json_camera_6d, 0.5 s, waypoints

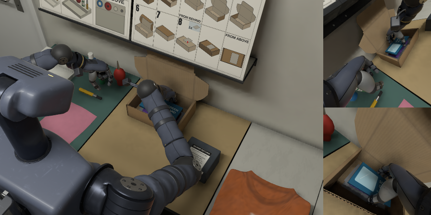R -4 -6 1428, 2 66 75, 50 -66 56, 75, tips 15 5 126, 21 94 126, 4 95 125, -12 93 121, -28 93 108. L -226 -87 1409, 14 70 70, -86 44 -26, 16, tips 15 -25 124, 15 -68 125, 7 -43 74, -10 -40 66, -21 -39 60. Base. Camera 1135, -2 -65 -76
{"right": {"position": [-0.004, -0.006, 1.428], "rotation": [-0.868, -0.361, 0.340, 0.496, -0.663, 0.561], "gripper": 0.075, "thumb": [0.015, 0.005, 0.126], "index": [0.021, 0.094, 0.126], "middle": [0.004, 0.095, 0.125], "ring": [-0.012, 0.093, 0.121], "little": [-0.028, 0.093, 0.108]}, "left": {"position": [-0.226, -0.087, 1.409], "rotation": [0.491, 0.569, -0.660, -0.861, 0.435, -0.264], "gripper": 0.016, "thumb": [0.015, -0.025, 0.124], "index": [0.015, -0.068, 0.125], "middle": [0.007, -0.043, 0.074], "ring": [-0.010, -0.040, 0.066], "little": [-0.021, -0.039, 0.060]}, "base": [0.000, 0.000, 0.000]}

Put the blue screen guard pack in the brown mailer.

{"right": {"position": [-0.004, -0.003, 1.433], "rotation": [-0.868, -0.363, 0.338, 0.496, -0.671, 0.552], "gripper": 0.061, "thumb": [0.015, 0.017, 0.126], "index": [0.020, 0.086, 0.127], "middle": [0.005, 0.093, 0.125], "ring": [-0.012, 0.092, 0.121], "little": [-0.028, 0.093, 0.108]}, "left": {"position": [-0.226, -0.087, 1.409], "rotation": [0.491, 0.570, -0.659, -0.861, 0.435, -0.264], "gripper": 0.016, "thumb": [0.015, -0.025, 0.124], "index": [0.015, -0.068, 0.125], "middle": [0.007, -0.043, 0.074], "ring": [-0.010, -0.040, 0.066], "little": [-0.021, -0.039, 0.060]}, "base": [0.000, 0.000, 0.000]}
